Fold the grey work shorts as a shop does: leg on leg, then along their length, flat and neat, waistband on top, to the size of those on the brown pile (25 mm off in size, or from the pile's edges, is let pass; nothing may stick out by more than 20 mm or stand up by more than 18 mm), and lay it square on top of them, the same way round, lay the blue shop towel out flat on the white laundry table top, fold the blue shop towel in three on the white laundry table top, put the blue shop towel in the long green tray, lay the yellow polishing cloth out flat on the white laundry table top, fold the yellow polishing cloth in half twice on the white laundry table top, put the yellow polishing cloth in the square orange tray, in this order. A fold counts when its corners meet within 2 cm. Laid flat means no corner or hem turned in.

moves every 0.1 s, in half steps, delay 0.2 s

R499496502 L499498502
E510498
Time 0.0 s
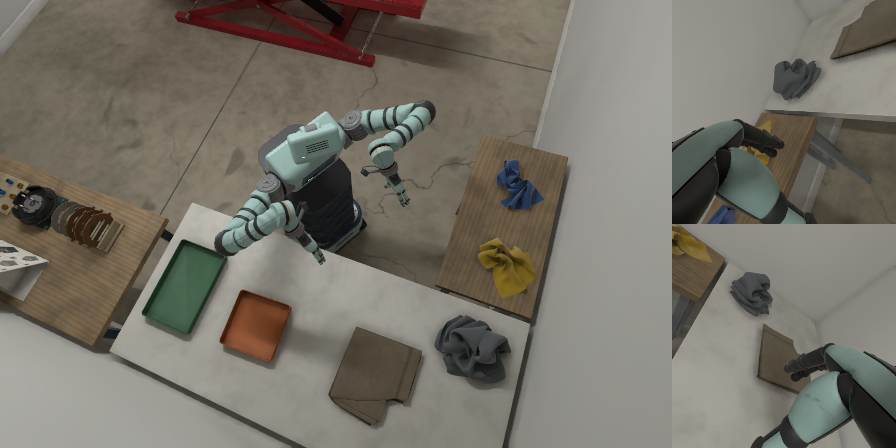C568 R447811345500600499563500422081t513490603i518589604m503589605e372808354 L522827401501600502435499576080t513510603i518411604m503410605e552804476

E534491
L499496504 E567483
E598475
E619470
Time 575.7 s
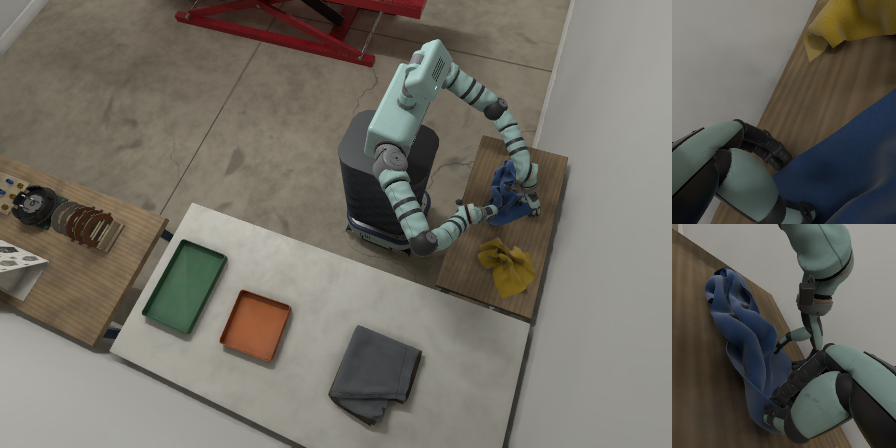C568 R619879395520598506593479531000t513527603i517535603m504534603e541804346 L663892407500600503443498582043t513489605i518433605m503433605e630834496

Lt500495500i500505500m500504500
Li500505500m500504500
Lt500495500m500504500
Lt500495500i500505500m500504500
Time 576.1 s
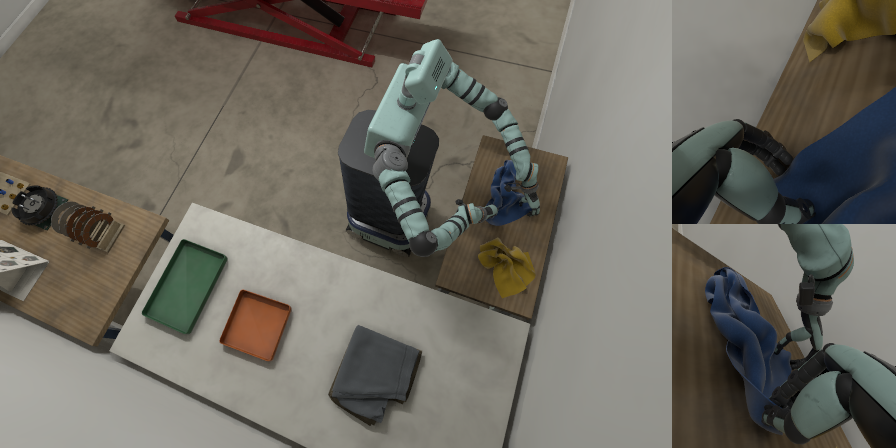C568 R619879395520598506593479531000t513527603i517535603m504534603e541804346 L663892408499600503443497582037t513486605i518436605m504438605e630834496

Lt500495500i500505500m500504501
Lt500495500i500505500m500504501
Lt500494500i500506500m500505500
Lt500494500i500506500m500506500
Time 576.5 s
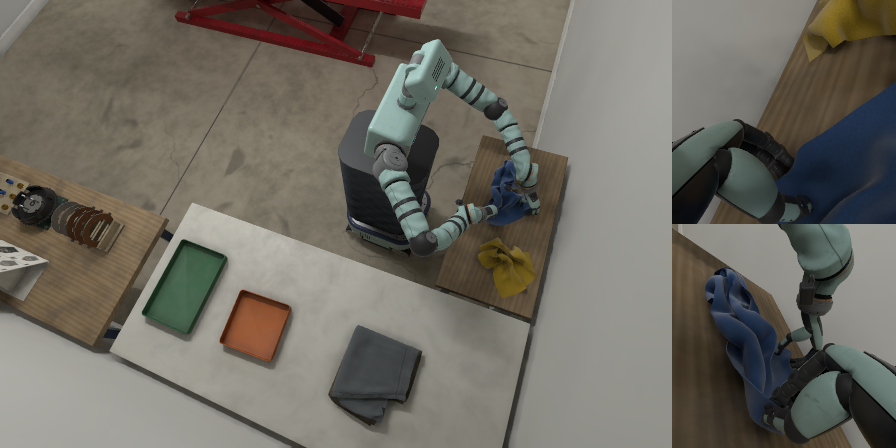C568 R619879395520598506593479531000t513527603i517535603m504534603e541804346 L663892408499600503443497582029t512483605i518439605m504443605e630834496

Lt500494500i500506500m500506500
Lt500493500i500507500m500505500
Lt500493500i500507500m500506500
Lt500492499i500507499m500506499
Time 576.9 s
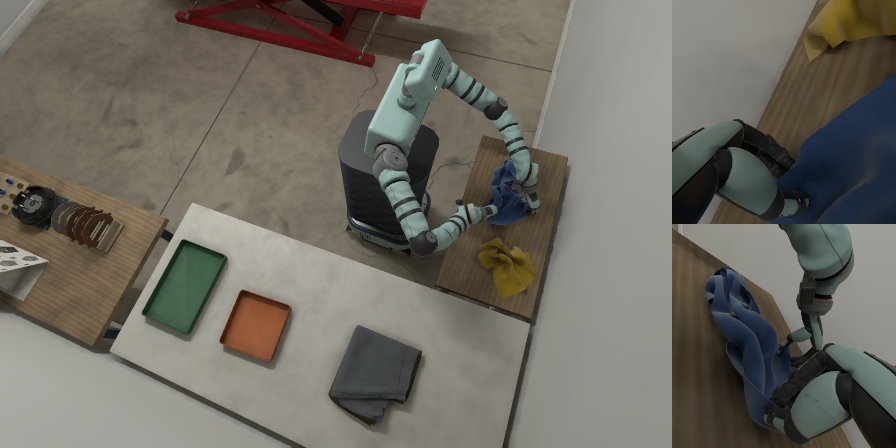C568 R619879395520598506593479531000t513527603i517535603m504534603e541804346 L663892408499600503443497582019t512478605i518444606m504450606e630834496

Lt501491499i500507499m500506499
Lt501497499i500506500m500505500
Li500505500m500504500
Li500506499m500504500
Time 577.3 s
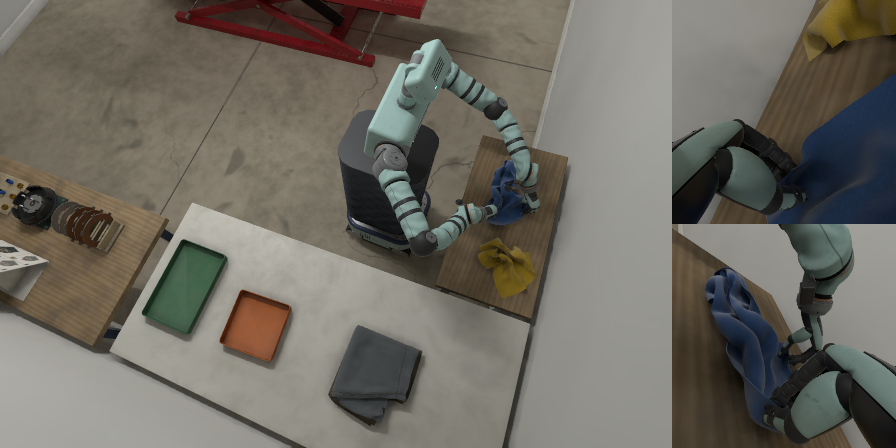C568 R619879395520598506593479531000t513527603i517535603m504534603e541804346 L663892408499600503443497582005t512473605i518452605m504457605e630834496

Li500507499
hold
Lt501493499i499503499m500502499
Lt502480493i498511495m501507496
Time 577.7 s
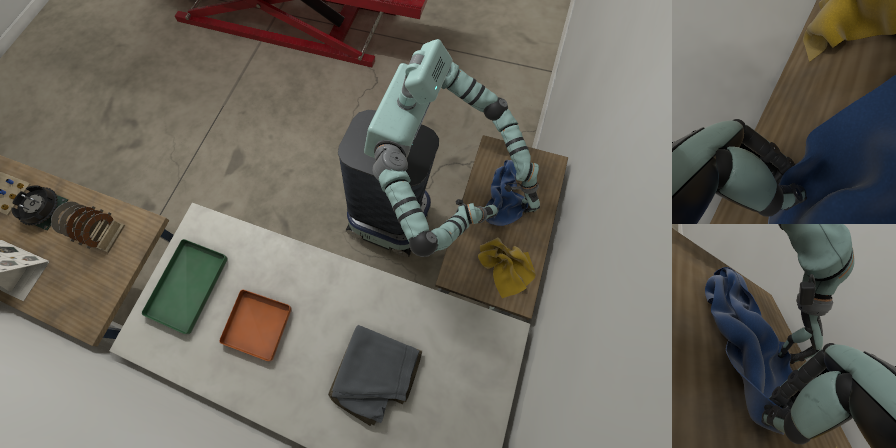C568 R619879395520598506593479531000t513527603i517535603m504534603e541804346 L663892408499600503443497582001t512473605i518458606m503461605e630834496

Lt504468485i497518490m501511493
Lt505465482i497521488m501513492
hold
hold
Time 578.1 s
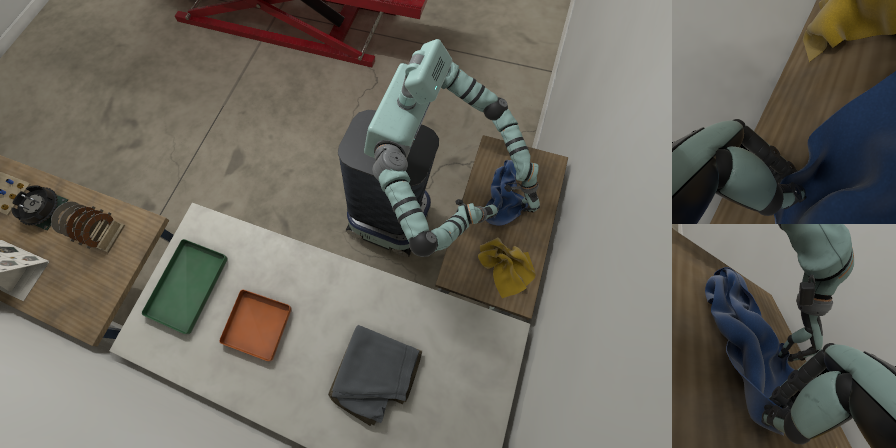C568 R619879395520598506593479531000t513527603i517535603m504534603e541804346 L663892408499600503443497582000t512472604i518461604m505461605e630834496

Lt505466482
Li497522487
L500498504
R501494502 L499482507499500498500
R501490502498502501500 L500462511497500497500t505466482
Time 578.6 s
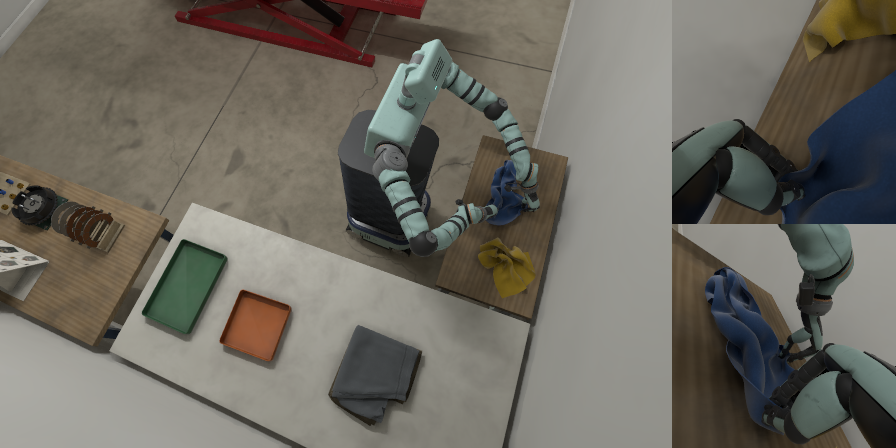C568 R619879395520598506593479531000t513527603i517535603m504534603e541804346 L663892408500600503443497582000t512471604i518460605m503461605e630834496

R499484503499504503500 L501440522494500496500e523476536
R501478502499506503500 L502428530494500496500
R502474504499504503500 L504426533494498496500t505466482
R502468504 L504428533494494496500
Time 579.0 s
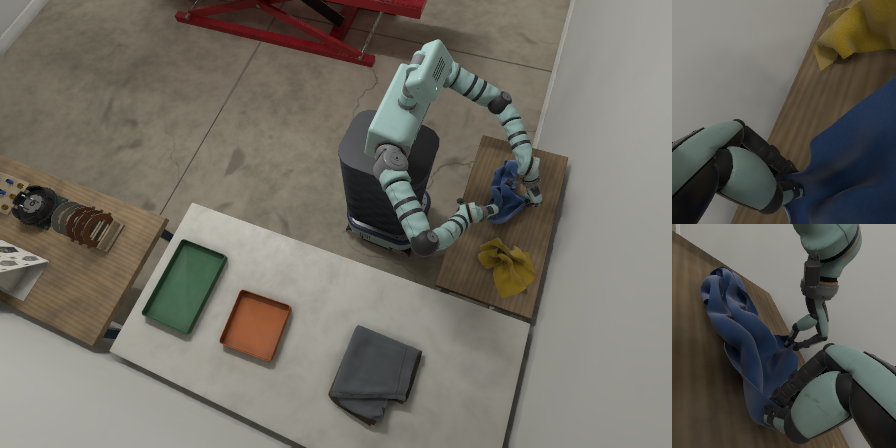C568 R620876395519598505594480529000t513527603i517535603m504534603e541803346 L664883410502600500443501582000t512470604i518460605m503461605e633831501

R504460505499498498500 L505430535493490494500
R506454508501494497500 L503430536493486494500
R506448513503492497500 L498430540494484496500
R507442515502492495500 L495430542496482495500
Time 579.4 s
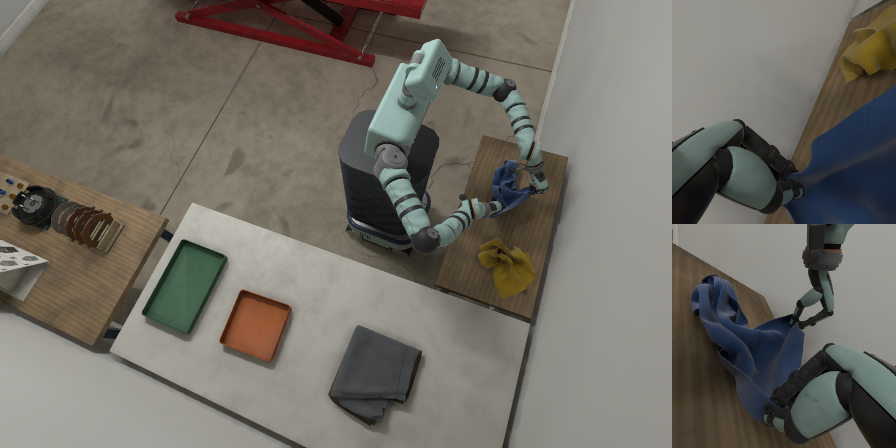C568 R621869396519598505594480529000t513527603i517535603m504534603e542797347 L665867417507600495438508578000t512470604i518460605m503461606e638826511

R506434517500492496500 L494428544495482494500
R506426519500492496500 L493430547495484494500
R510418522502492495500e504434518 L492432552494484496500
R512418521503492497500 L490436551494484496500e506466539
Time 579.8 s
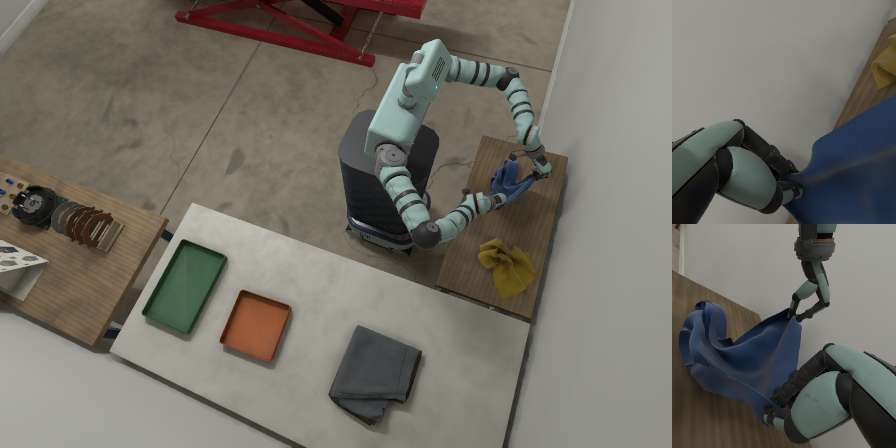C568 R623856399522597507591477534000t513527603i517535603m504534603e541788348 L664852426512599492429514569000t512470604i518460605m503461606e641821521

R510432517501494497500 L491450539496488495500
R507452515 L494466525498492496500
R501478508 L496482511500494500500
hold
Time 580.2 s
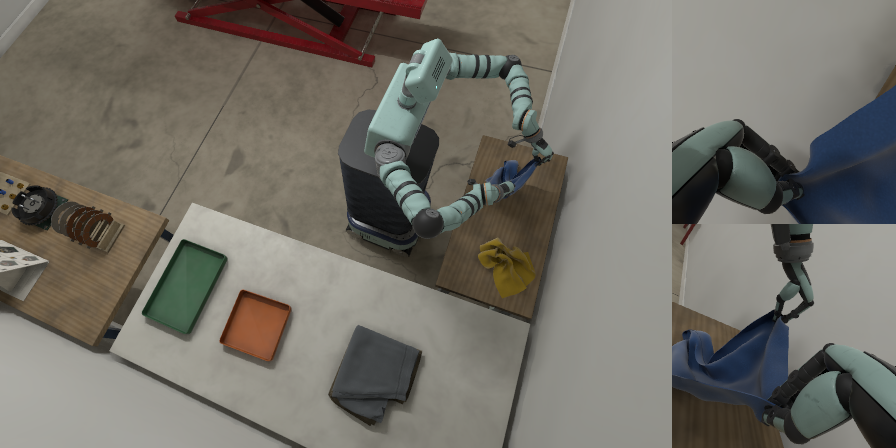C568 R625840403525596509589474538000t513527603i517535603m504535603e541774352 L663841435516598489423520561000t512469604i518460605m503461606e642814529

R498498501
hold
hold
hold
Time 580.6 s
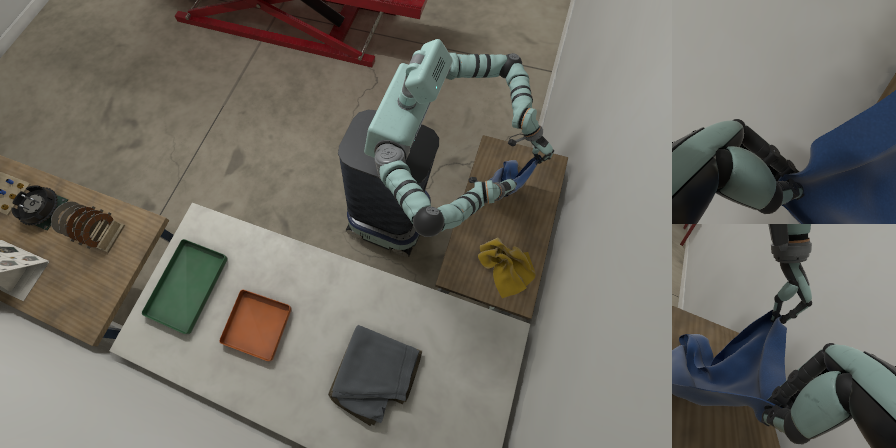C568 R626839403524597510589474538000t513527603i517535603m504535603e541772353 L663840436516598489422519559000t512469604i518460605m503461606e642813530

R499482503501498497500 L498482505499500498500
R500464504 L498464510498498496500
R500448509501496497500 L493448514496498495500
R499438512503496497500 L492438517495496494500
R499434512502496495500 L491434519495496494500
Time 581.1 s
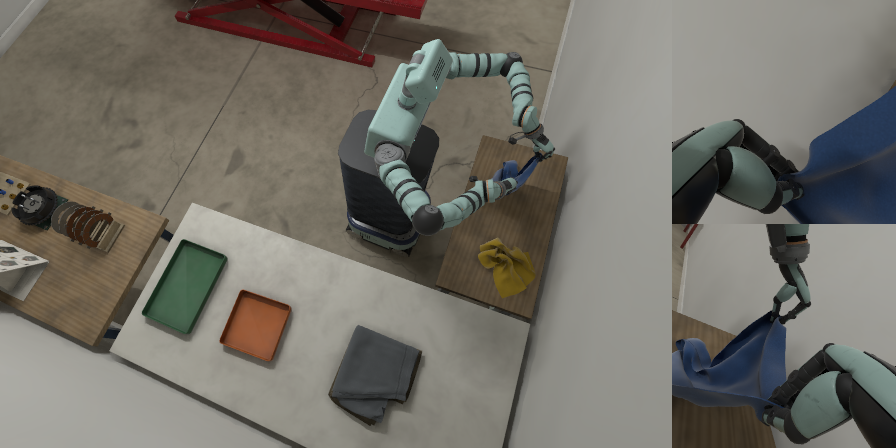C568 R626835403525596510588473539000t513527603i517535603m504535603e540769354 L663836437518598489422521558000t512469604i518460605m503461606e642811531

R498434510502496495500e482466514 L493434518497496493500
R497434508503496497500 L493434514497496493500
R498434505503496497500 L495434509495496494500
R496432506502496495500 L496434506496496495500
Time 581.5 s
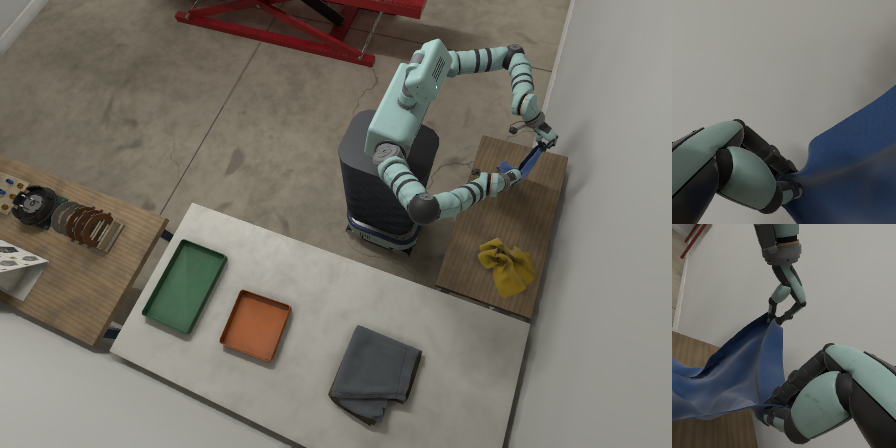C568 R626821405528595513586469541000t513527603i517535603m504535603e536759358 L662822441523596486421527555000t512469604i518460605m503461606e643804534

R495434504502496495500 L496434506496496495500
R495434504502496495500 L494434507495496494500
R494434505504496494500 L493434510497498493500
R495434504504496494500 L493432510498498495500
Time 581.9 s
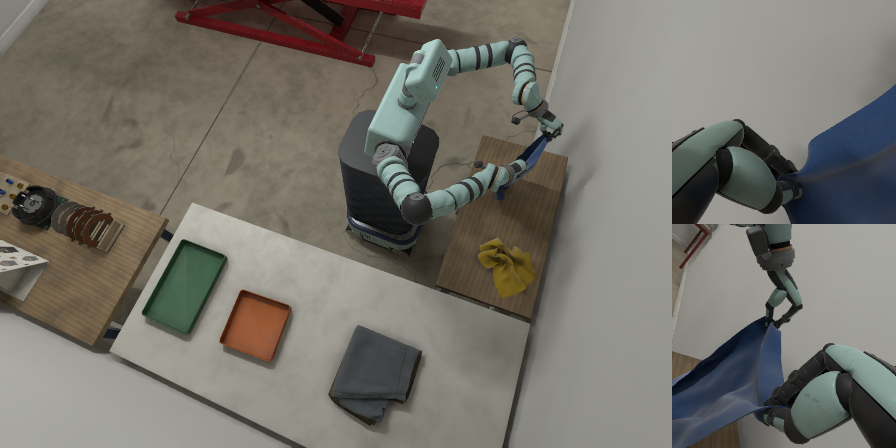C568 R626807406531594515583465543000t513527603i517535603m504535603e531758357 L661808442527595483421532552000t512469604i518460605m503461606e642797534

R497436503504498494500 L495432509498496495500
R497436503504498494500m501492495 L497434508495496494500
R497438503504498494500e495492504 L497436508495498494500
R495452504503498497500 L496448506
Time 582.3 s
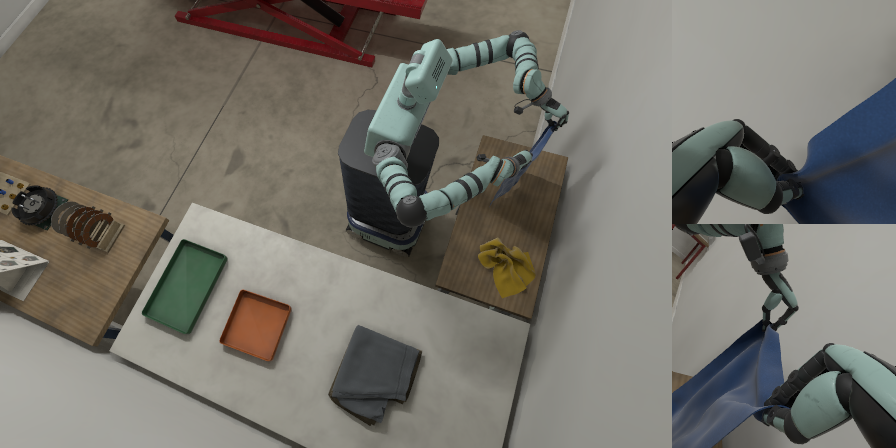C568 R626793407535592518581461544000t513527603i517535603m504535603e528759356 L661794443532593481421537549000t512469604i518460605m503461606e642789534

R495466504501498497500 L495464504498498496500
R497480503 L496482502
hold
hold
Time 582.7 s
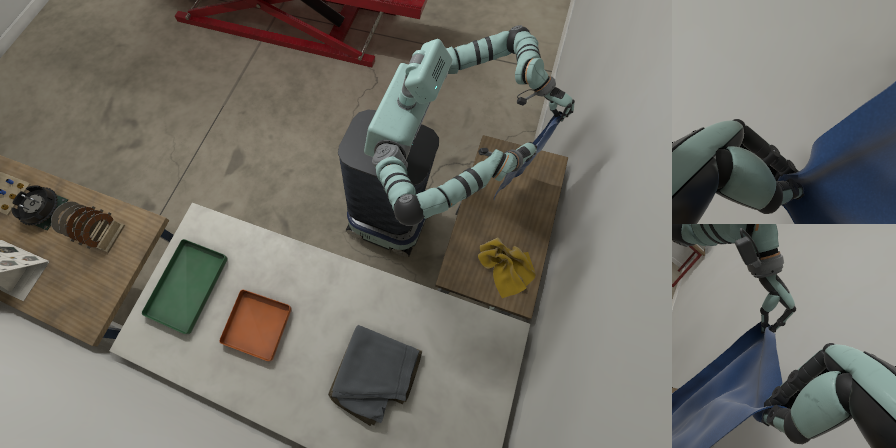C568 R625782407537591520579458545000t513527603i517535603m504535603e527758357 L661783444536591480422541547000t512469604i518460605m503461606e640783533

hold
hold
hold
hold
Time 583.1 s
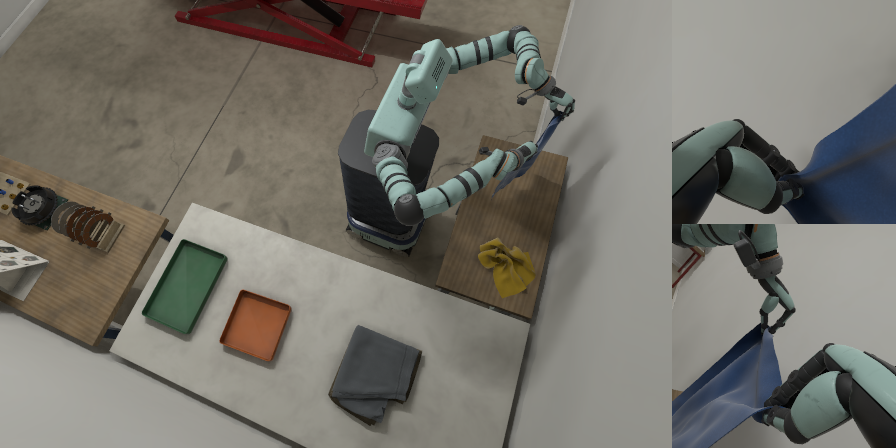C568 R625782407538590520579457545000t513527603i517535603m504535603e527757357 L661783444536591480422541547000t512469604i518460605m503461606e640783533

hold
hold
hold
hold
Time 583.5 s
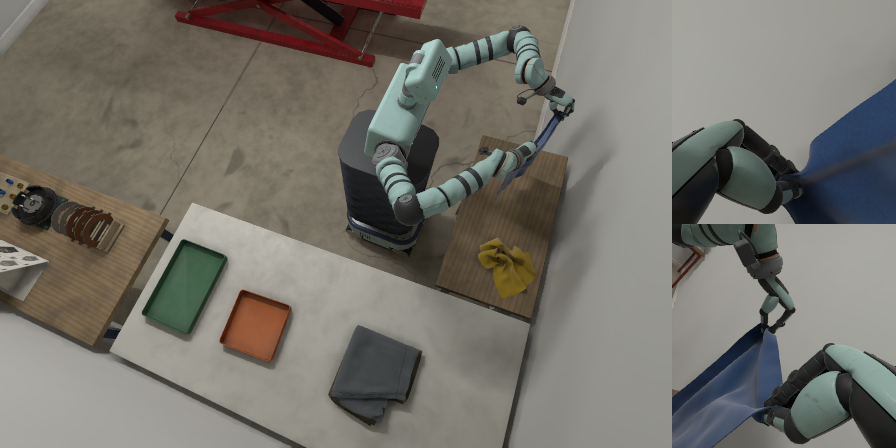C568 R625781407538590520579457545000t513527603i517535603m504535603e527757357 L660782444536591480422541547000t512469604i518460605m503461606e640783533

hold
hold
hold
hold
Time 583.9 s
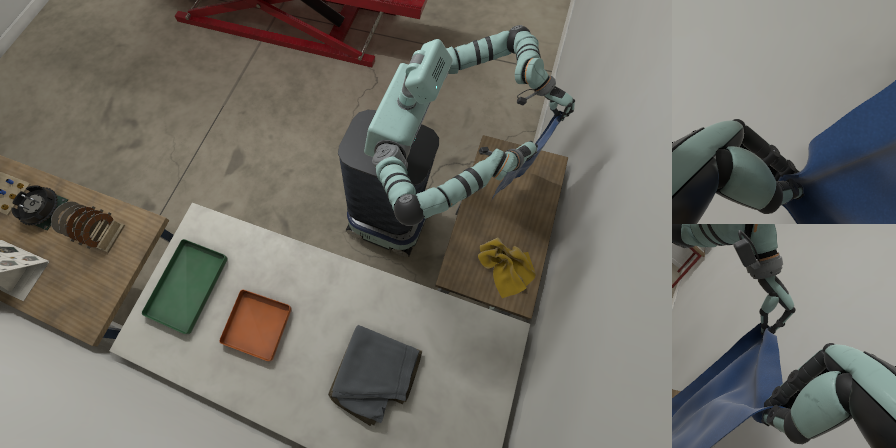C568 R625782407538590520579457545000t513527603i517535603m504535603e527757357 L660783444536591480422541547000t512469604i518460605m503461606e640783533

hold
hold
hold
hold
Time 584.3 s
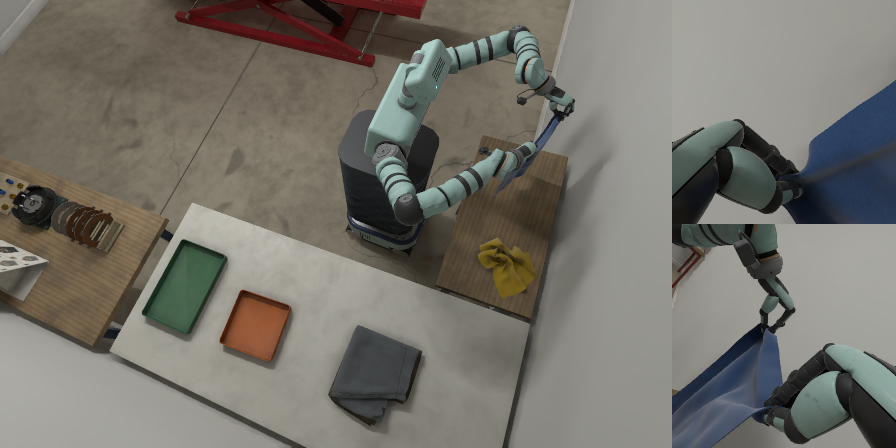C568 R625782407538590520579457545000t513527603i517535603m504535603e527757357 L660783444536591480422541547000t512469604i518460605m503461606e640783533

hold
hold
hold
hold
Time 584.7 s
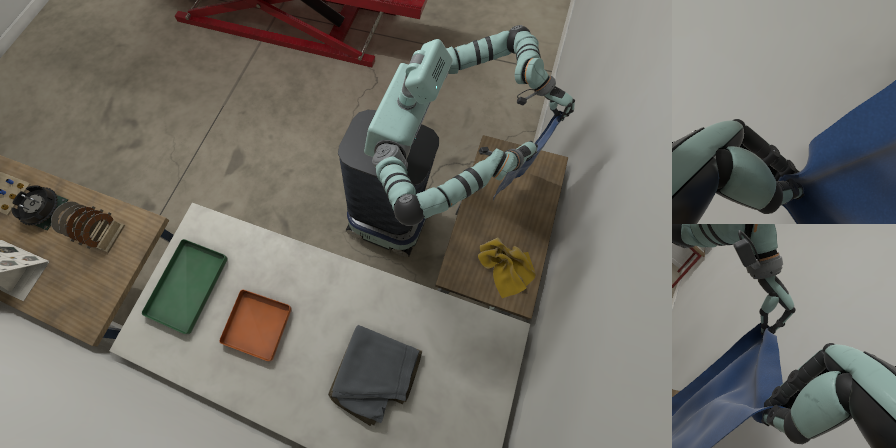C568 R625782407538590520579457545000t513527603i517535603m504535603e527757357 L660783444536591480422541547000t512469604i518460605m503461606e640783533

hold
R497496503 L498494501500502500500
R495492504500502500500 L499492498500504500500
R494490505 L501492497500504500500
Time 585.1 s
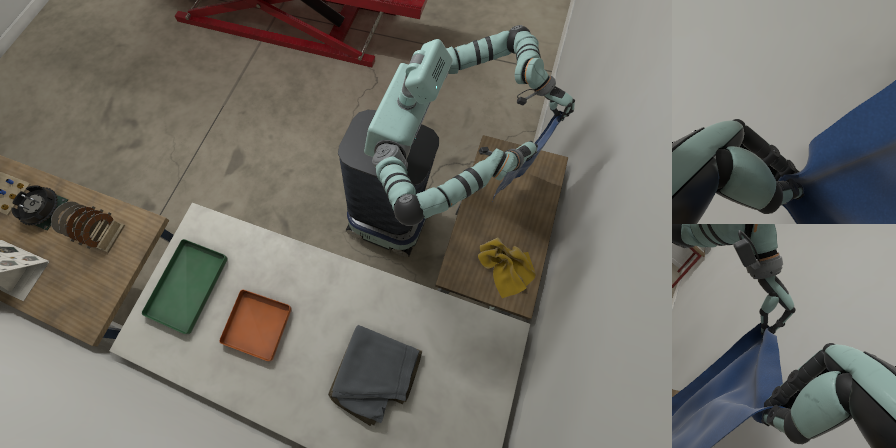C568 R625782407538590520579457545000t513527603i517535603m504535603e527757357 L660783444536591480422541547000t512469604i518460605m503461606e640783533

R494490505498502501500 L500490496500504500500
R494490505499504503500 L503488497500506500500
R493488508 L503486497500506500500
R493488508500502500500 L500488496500506500500
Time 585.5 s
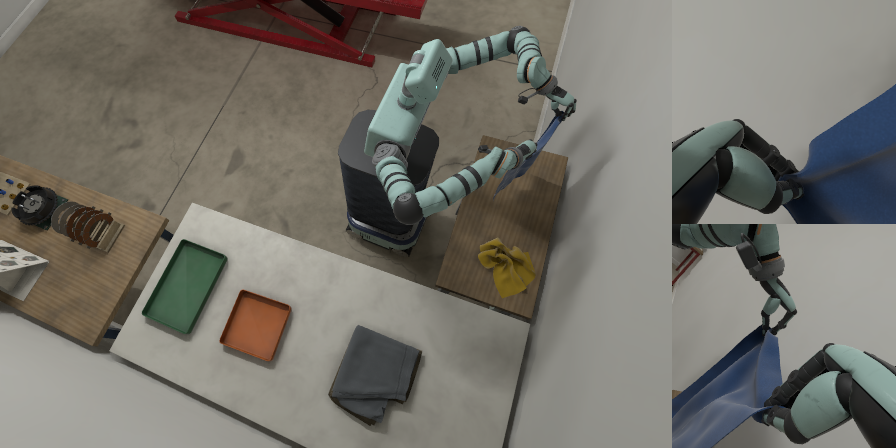C568 R625780408537591519579458544000t513527603i517535603m504535603e526756357 L661781443535591479423541549000t512469604i518460605m503461606e641783532

R494488505498504501500 L500488496499506498500
R492488506 L500488496499506498500
R492488506501502502500 L501488493498504501500
R492488506501502502500 L501490493498504501500
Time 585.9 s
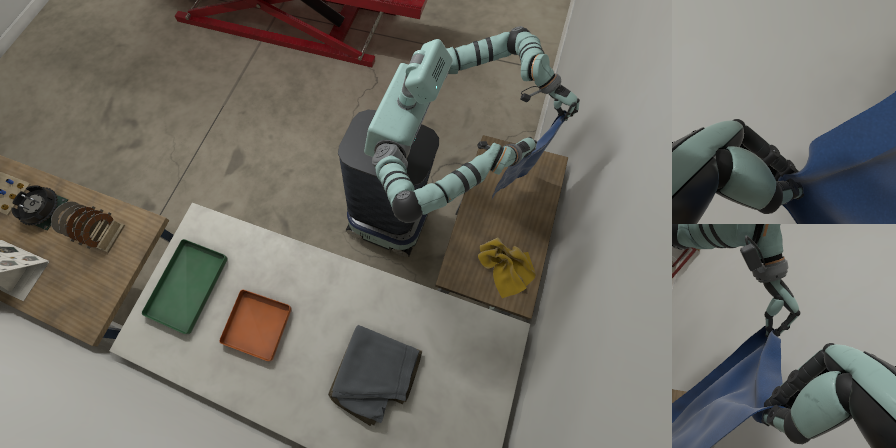C568 R624778409537591518581459542000t513527603i517535603m504535603e525755358 L662779442534591477426541553000t512469604i518460605m503461606e641783532

R493488508498504501500 L501490493500506500500
R494490507498504501500 L502490495500506500500
R494490507 L500488496499506498500
R493490508501502502500 L501490497499506498500
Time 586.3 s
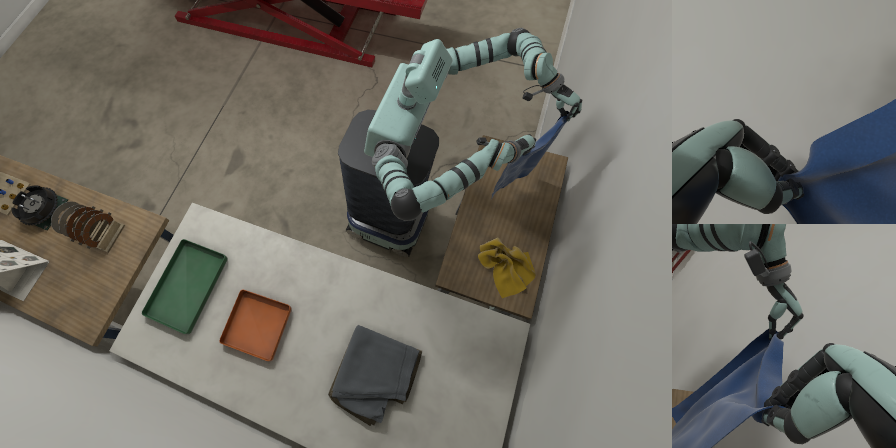C568 R622776410536592517582460540000t513527603i517535603m504535603e525753359 L663777440533591476428541556000t512469604i518460605m503461606e641783530

R492490506499504503500 L503490497500506500500
R494488505 L503488497500506500500
R495486504498502501500 L501486497
R495490504 L499488498500504500500
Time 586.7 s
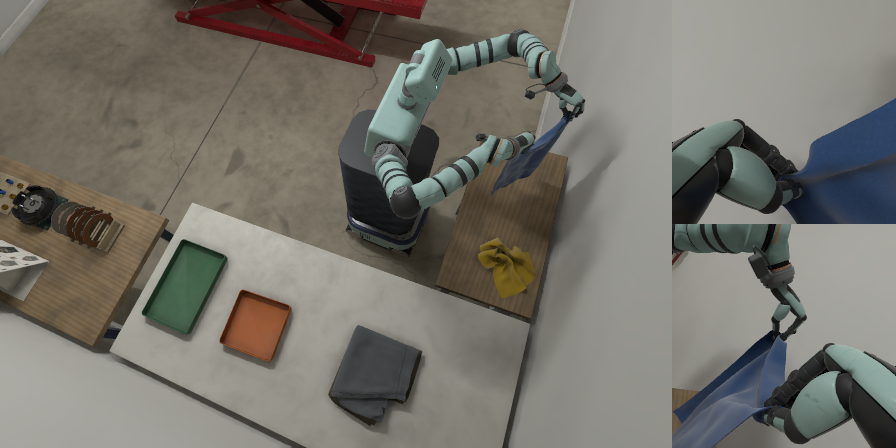C568 R621775411535592516584461538000t513528603i517535603m504535603e524752360 L663776439532591474430541559000t512469604i518460605m503461606e641784529

R495492504500502500500 L499492498
hold
L498496501
hold
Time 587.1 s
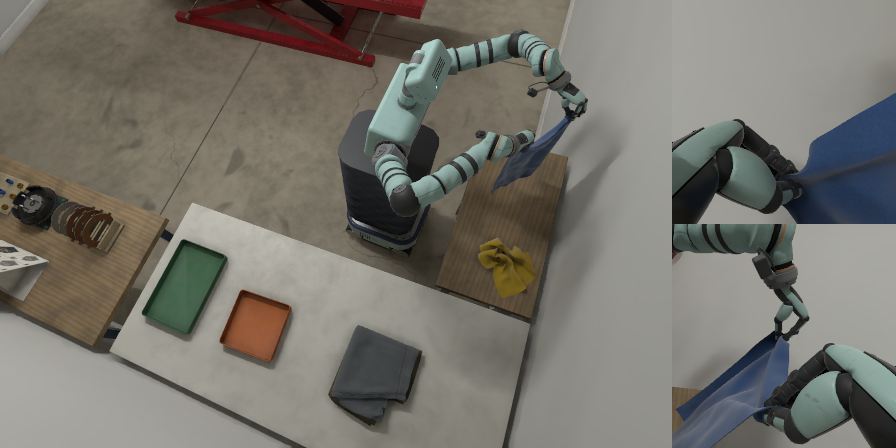C568 R621773412535592515585462537000t513528603i517535603m504535603e524751361 L664774438531591473432541561000t512469604i518460605m503461606e641783528

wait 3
B500500496
B501500490
L496496502 B502499484
B503499477
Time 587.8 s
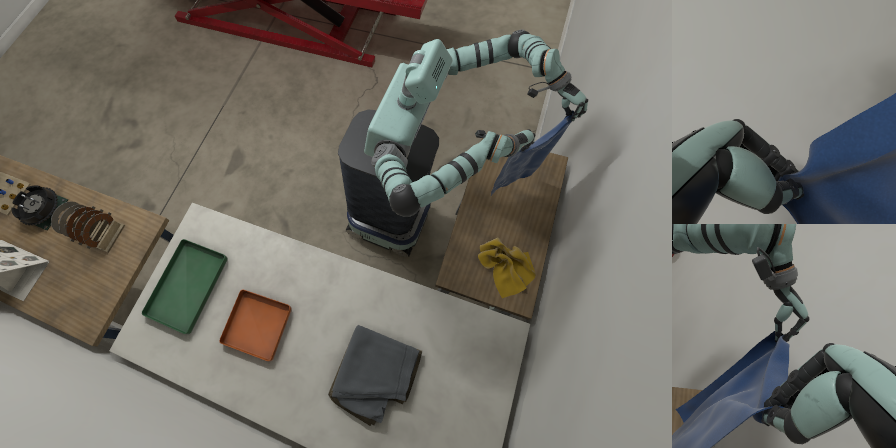C568 R620773411535592514585462537000t513528603i517535603m504535603e523751361 L664774437531591473433541561000t512469604i518460605m503461606e641783527

B504499471
B505498466
B505498460
B506498454
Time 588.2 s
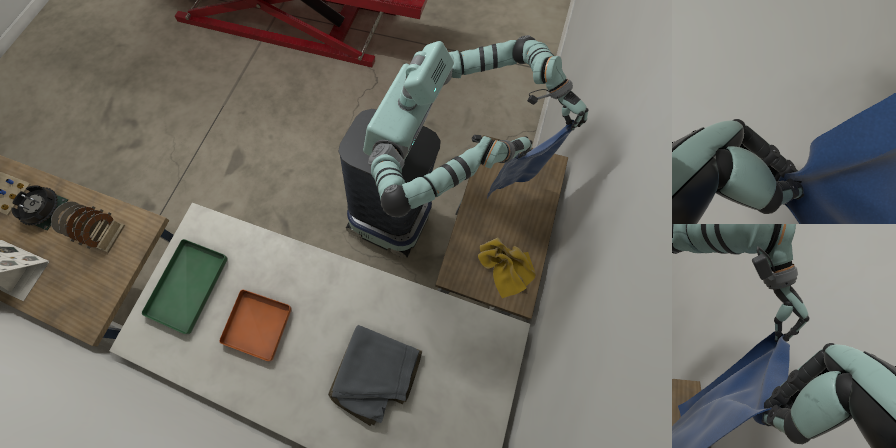C568 R616773404536592512587462531000t513528603i517535603m504535603e516751361 L662774427529591471437541566000t512469604i518460605m503461606e645783519

B507498449
B507498444
B507497440
B508497436
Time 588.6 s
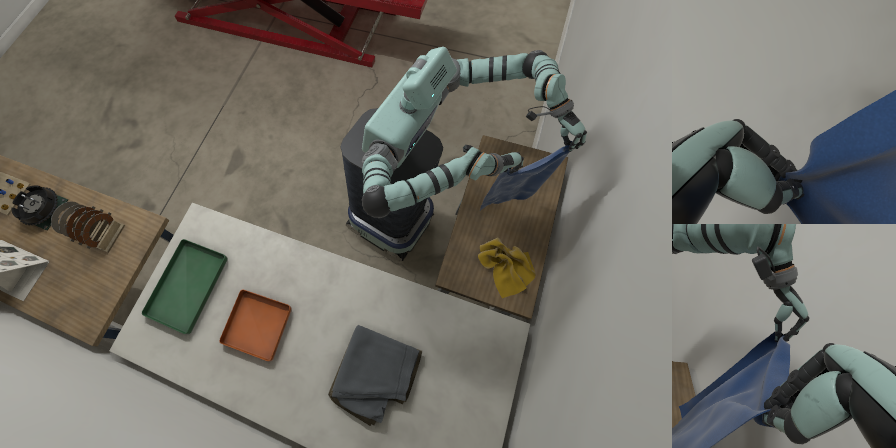C568 R607773390538592507591462518000t512528603i517535603m504535603e502751362 L655774407525591467447541574000t512469604i518460605m503461606e652783500

B509497432
B509496428
B509496425
B510496422
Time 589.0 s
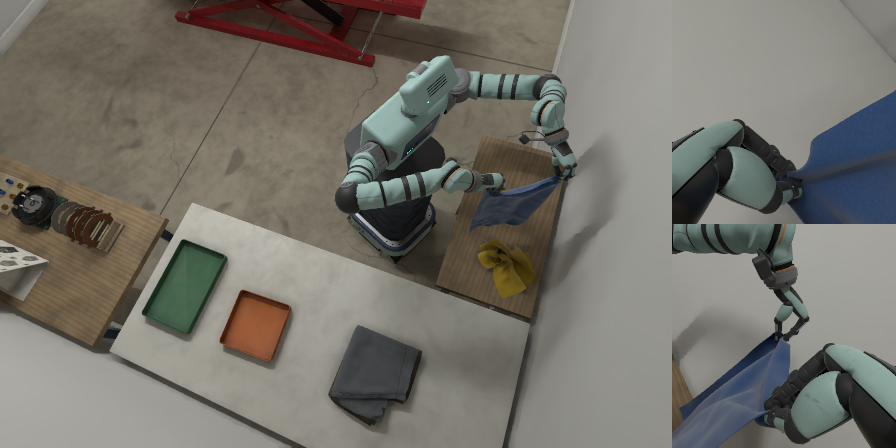C568 R591773374538592499592462500000t512528603i517535603m504535603e482751366 L641774380518591463462541583000t512469604i518460605m503461606e656783472

B510496421
B510496420
B510496418
B511496417
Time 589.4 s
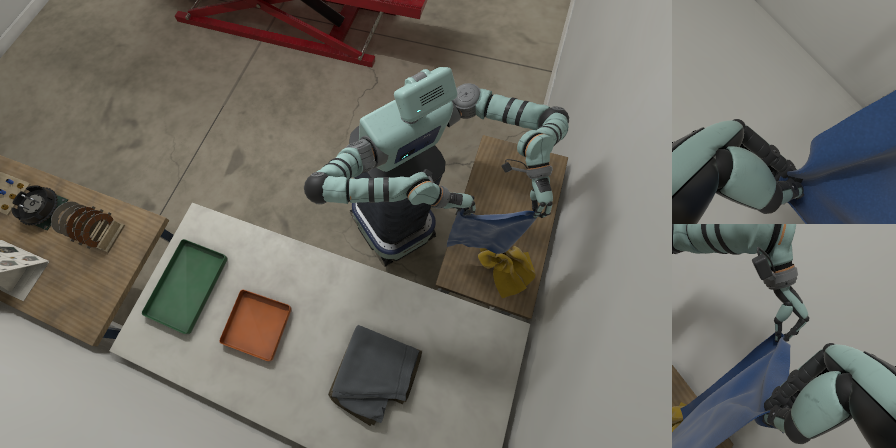C568 R567773358537592490590462478000t512528603i517535603m504535603e459751377 L617774352509591460483541590000t512469604i518460605m503461606e653783438

B511496417
B510496417
B510496419
B510496420
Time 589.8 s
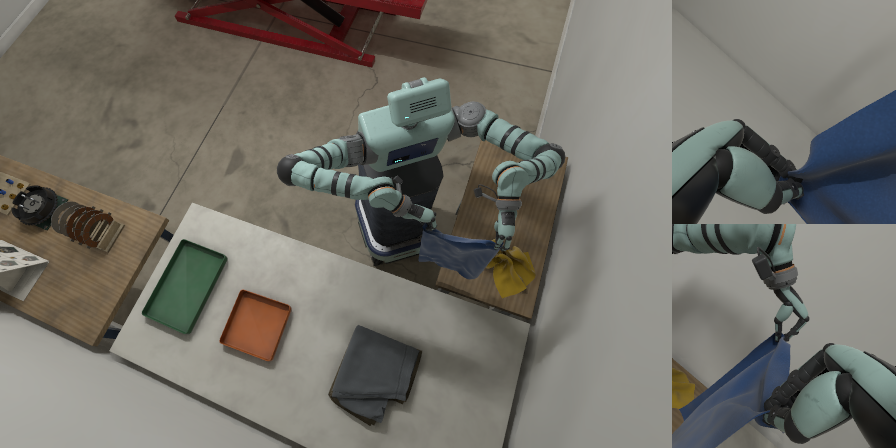C568 R538773348533592481581462456000t512528603i517535603m504535603e438751394 L585774330498591459507541591000t512469604i518460605m503461606e642783403

B510496421
B510497424
B509497426
B509496429
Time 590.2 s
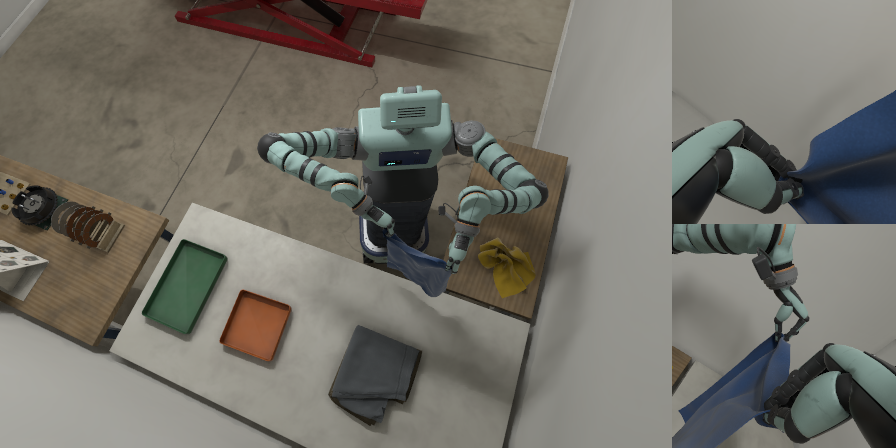C568 R508773346528592473568462437000t512529603i517535603m504535603e423751415 L549774316488591461529541586000t512469604i518461605m503461606e623783373

B509496433
B508497437
B507498441
B507498445
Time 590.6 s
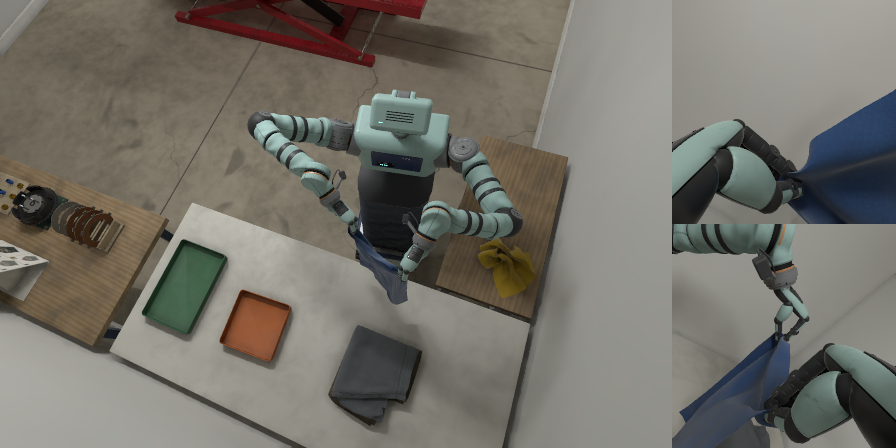C568 R482773350521592468552462424000t513529603i517535603m504535603e414751436 L515774312480591464547541578000t511469604i518461605m503461606e600783351

B506497450
B505498456
B505499462
B505498467
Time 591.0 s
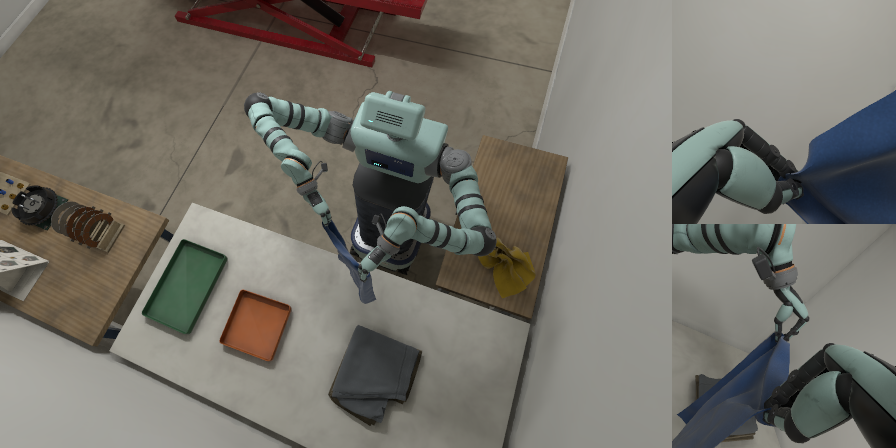C568 R463773357515592465538462416000t513529603i517535603m504535603e411751454 L489774314474591469560541569000t511469604i518461605m503461606e579783338

B504498473
B502499479
B502500485
B501500491
